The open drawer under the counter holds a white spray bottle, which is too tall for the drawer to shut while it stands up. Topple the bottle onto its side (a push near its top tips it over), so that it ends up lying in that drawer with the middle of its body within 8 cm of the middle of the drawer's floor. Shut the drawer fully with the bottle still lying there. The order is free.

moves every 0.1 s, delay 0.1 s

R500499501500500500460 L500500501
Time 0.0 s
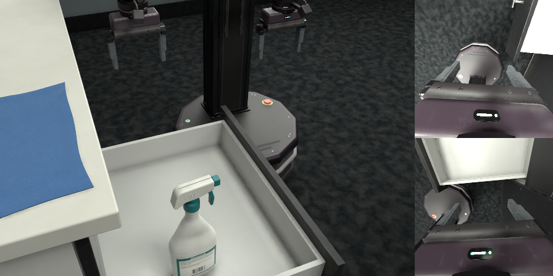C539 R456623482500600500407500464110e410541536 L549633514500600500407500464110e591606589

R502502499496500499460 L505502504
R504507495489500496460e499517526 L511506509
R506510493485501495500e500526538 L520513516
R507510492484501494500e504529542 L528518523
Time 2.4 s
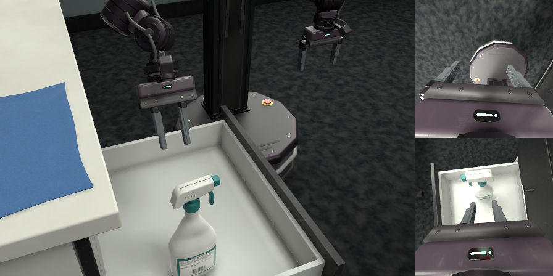C539 R486629399517585449406499467037e446580508 L587658542500600500407500464110e591594632

R519497454
R518498457
R516499465500500501500
R512499475
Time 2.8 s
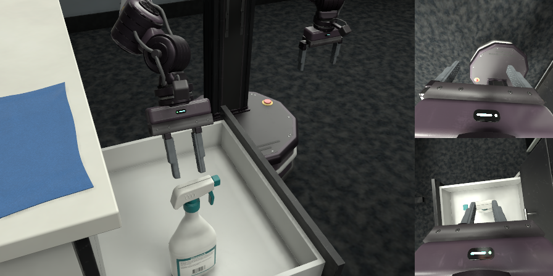C539 R493629382516585450406498467037e461572493 L587658542500600500407500464110e591594632

R507499487
R503500496
R501499501
hold
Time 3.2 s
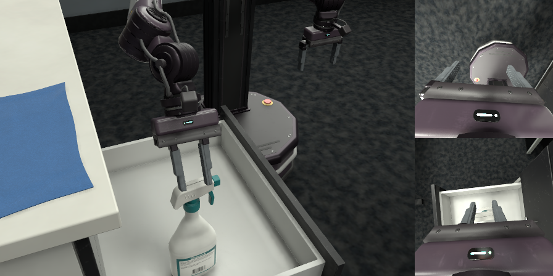C539 R494629379516585450406498467037e465570490 L587658542500600500407500464110e591594632

hold
R501505499
R501515496
R501521496
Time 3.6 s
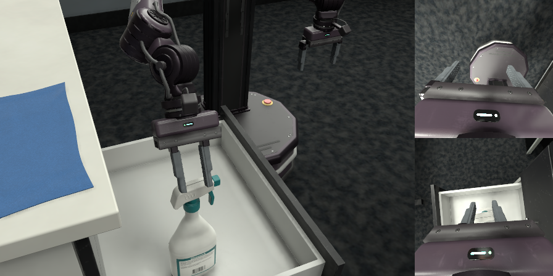C539 R494632378516585450406498467037e466569489 L587658542500600500407500464110e591594632

R500523497499499500500
R497516504
R495505515
R491498523
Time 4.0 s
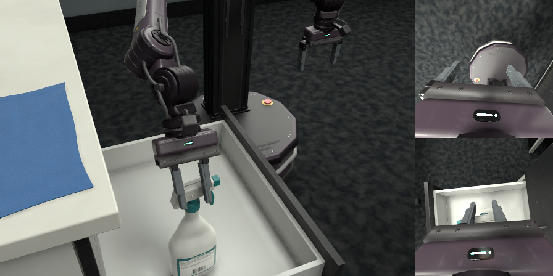C539 R493639380517584449406498466037e466572491 L587658542500600500407500464110e591594632

R490497529
R489498531
R488498532
R489498530
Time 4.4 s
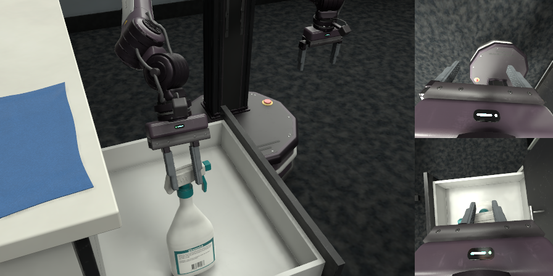C539 R488638392516584449406498466037e453579502 L587658542500600500407500464110e591594632

R491499526
R495499517
R498499507
hold
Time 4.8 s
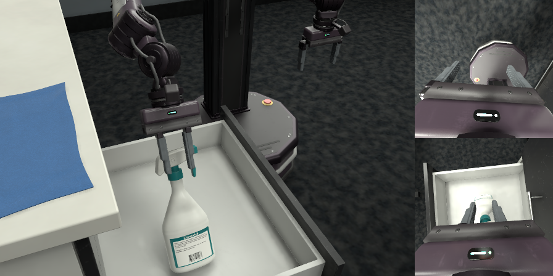C539 R485638400516584449406498466037e448581508 L587658542500600500407500464110e591594632

hold
hold
hold
R501498502
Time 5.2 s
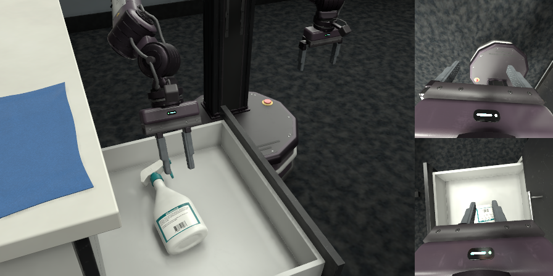C539 R485638400517584449406498466037e448581508 L587658542500600500407500464110e591594632

hold
hold
R500498501
hold
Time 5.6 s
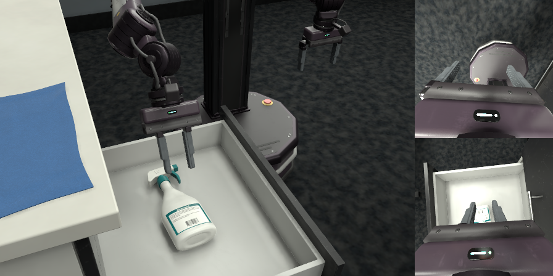C539 R485638400517584449406498466037e448581508 L587658542500600500407500464110e591594632

R501498501500500500540
R504500506500501500540
R510503514500501500540
R518506524499501501540
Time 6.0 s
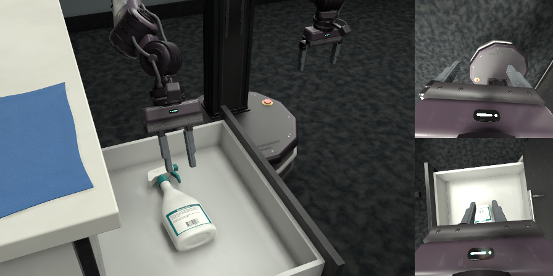C539 R487639403516585449406498467041e447582509 L587658542500600500407500464110e591594632

R525508533499502501540
R530510539499503501540
R532510541499503501540
R532510542499502500500
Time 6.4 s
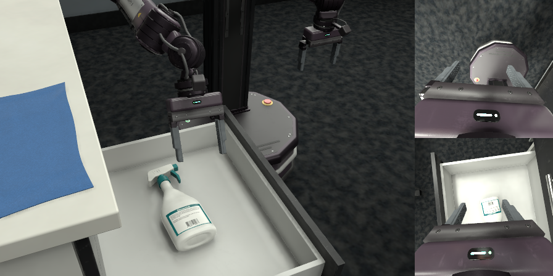C539 R501644420513584447404496471106e445587519 L587658542500600500407500464110e591594632

R532511542499502500500
R532511542499503501500e497505514
R533511542499503501500e497503509
R532511542499502501500
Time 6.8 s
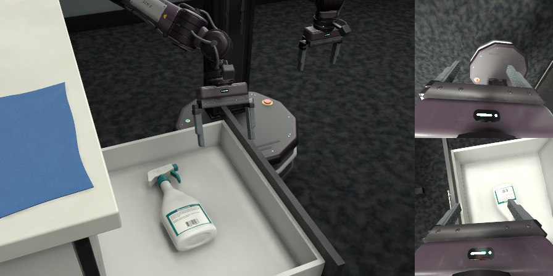C539 R514648436510583446403495474110e444590526 L587658542500600500407500464110e591594632

R532511542499502501500
R532511542499502500500
R533511542499502500500
R533511541499503501500
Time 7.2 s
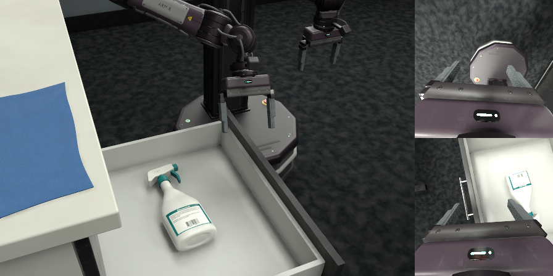C539 R530654457507583444403493478110e445590525 L587658542500600500407500464110e591595632

R533511542499503501500
R532512542499502500500
R531513542499502500500
R526519538499502501500
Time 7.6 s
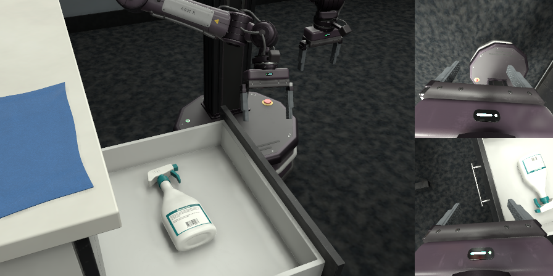C539 R542659472504582443402493482110e455590515 L587658542500600500407500464110e591595632

R520528531499502501500
R512536520e525508499
R503540509
R498536503
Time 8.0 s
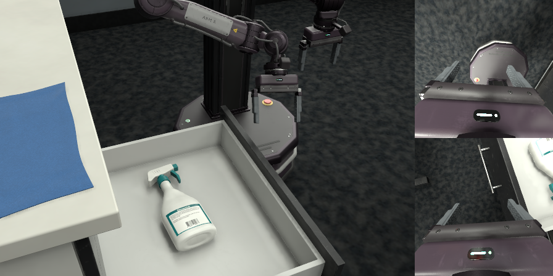C539 R548676481502581442402491484110e466593513 L587658542500600500407500464110e591594632

R497528502
R498516501
R498506501
hold
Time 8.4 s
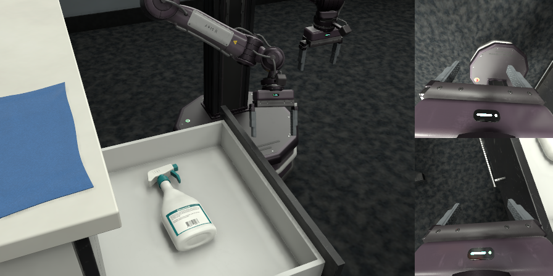C539 R547682481503582442402492484110e468595516 L587658542500600500407500464110e591594632

hold
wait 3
R500500500
hold
hold
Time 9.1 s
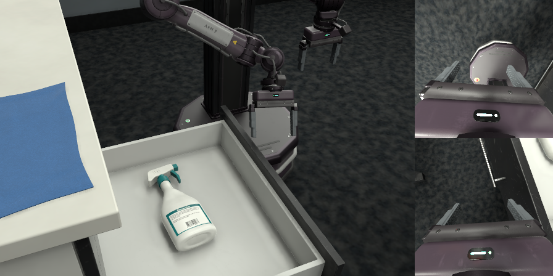C539 R547682481503582442402492484110e467595516 L587658542500600500407500464110e591594632

R498499500
R492499498
R485500495
R479501492
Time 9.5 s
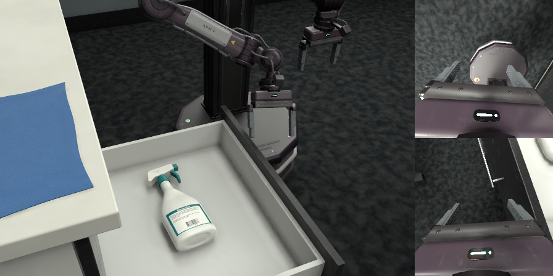C539 R543682479503582442402492484110e465595516 L587658542500600500407500464110e591594632

R474500491499500501500
R466500488499501502500
R454501482498502504500e474487496
R448502480498501505500e472484496
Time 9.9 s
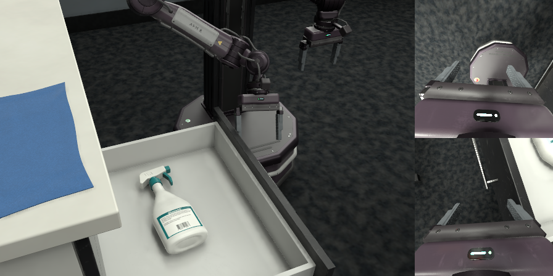C539 R528683474501581441402489484109e455591516 L587658542500600500407500464110e591594632

R447502480498501505500e472484499
R446502479498501505500e473483500
R446502480498501505500
R446502480498501505500
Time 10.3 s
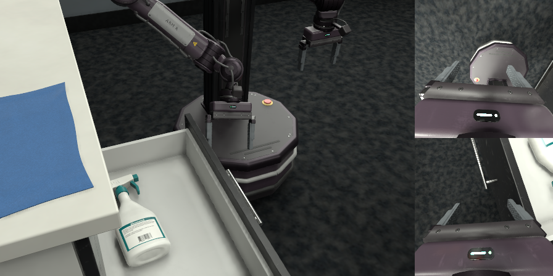C539 R509683466497580440403484484109e443584516 L587658542500600500407500464110e591594632

R446502480498501505500
R445502480498501505500
R445501480498501505500e483483499
R445501480498501505500e485483498
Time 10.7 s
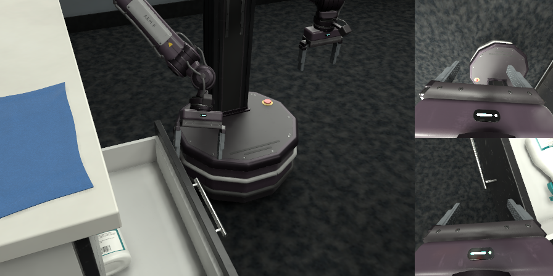C539 R487684458492578438404478484109e435576517 L587658542500600500407500464110e590594632

R446501480498501505500e487485500
R446501480498501504500e489487501
R446500480498501504500e490488500
R447500481
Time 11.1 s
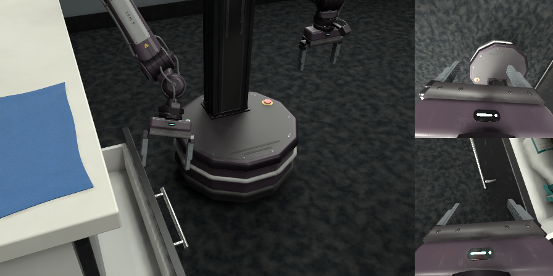C539 R462685448489576436405473485109e429570517 L587658542500600500407500464110e591595632

R449499481
R454498484
R461498487
R471498490
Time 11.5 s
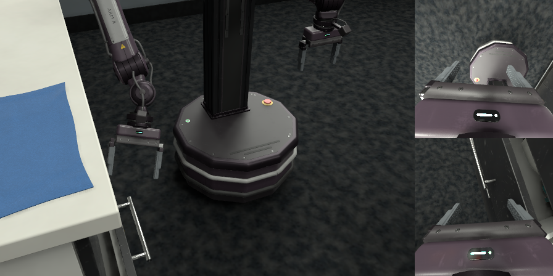C539 R446685442488576436405473485109e427567517 L587658542500600500407500464110e591595632

R478498493
R483498494
R485498495
R490498497
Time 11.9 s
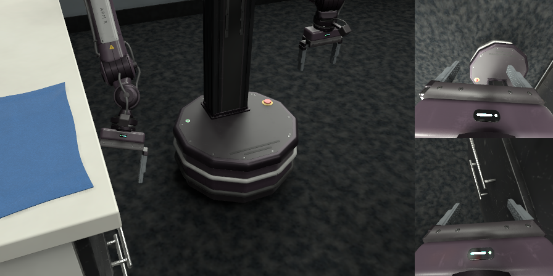C539 R437685439487576436405472485110e426566517 L587658542500600500407500464110e590595632

hold
hold
hold
hold
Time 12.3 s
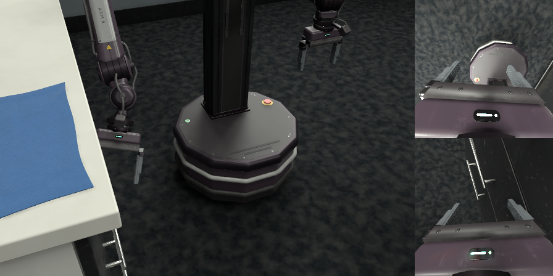C539 R437685439487576436405472486110e426566517 L587658542500600500407500464110e590595632

hold
R501499501
hold
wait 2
R506494506
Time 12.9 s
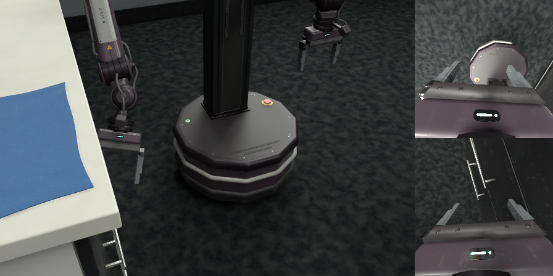C539 R438685439487576436405472486110e426566517 L587658542500600500407500464110e590595632

R513489513
R521484520
R527481526
R530479528
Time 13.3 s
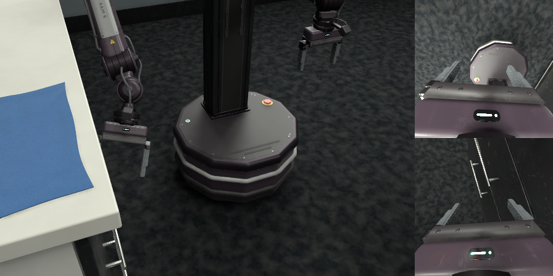C539 R444680445487576436405472486110e422561519 L587658542500600500407500464110e590595632

R528480527e494486500
R522484521
R515489514
R508494508
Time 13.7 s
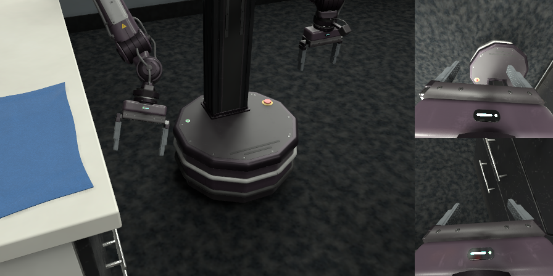C539 R455673456487576436405472486110e420557519 L587658542500600500407500464110e590594632

hold
hold
hold
hold
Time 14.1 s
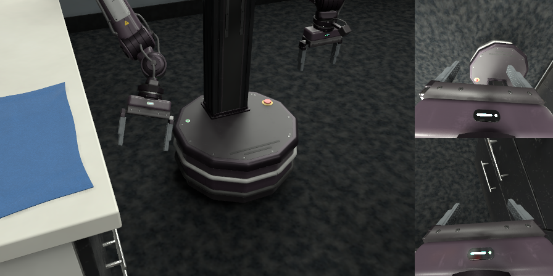C539 R456672457487576436405472486110e420557519 L587658542500600500407500464110e590594632

hold
hold
hold
hold
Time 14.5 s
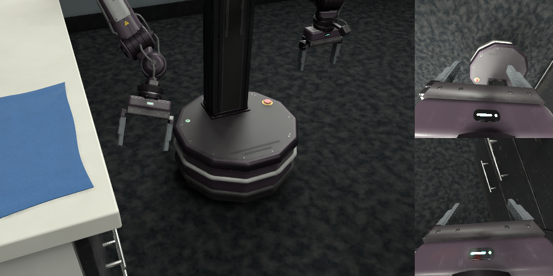C539 R456672457487576436405472486110e420557519 L587658542500600500407500464110e590594632

hold
hold
hold
hold
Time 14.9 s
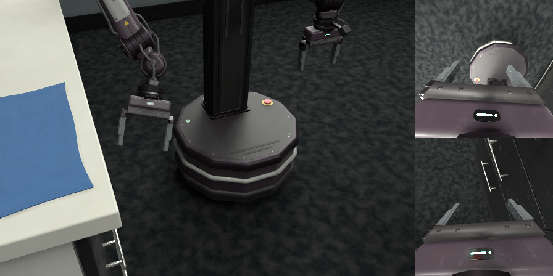C539 R456672457487576436405472486110e420557519 L587658542500600500407500464110e590594632

done
